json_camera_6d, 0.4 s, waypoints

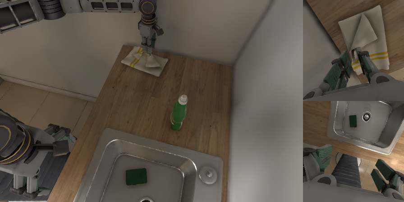R -241 151 429, -2 49 87, -25 84 -48, 112. L -13 -286 904, 0 50 87, -45 77 -44, 27. Camera 1625, 2 -49 -87
{"right": {"position": [-0.241, 0.151, 0.429], "rotation": [0.967, 0.230, -0.111, -0.255, 0.838, -0.482], "gripper": 0.112}, "left": {"position": [-0.013, -0.286, 0.904], "rotation": [0.892, 0.394, -0.222, -0.452, 0.774, -0.443], "gripper": 0.027}}

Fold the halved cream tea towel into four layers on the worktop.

{"right": {"position": [-0.241, 0.151, 0.429], "rotation": [0.967, 0.230, -0.111, -0.255, 0.838, -0.481], "gripper": 0.112}, "left": {"position": [-0.015, -0.285, 0.897], "rotation": [0.971, 0.213, -0.109, -0.239, 0.844, -0.480], "gripper": 0.021}}
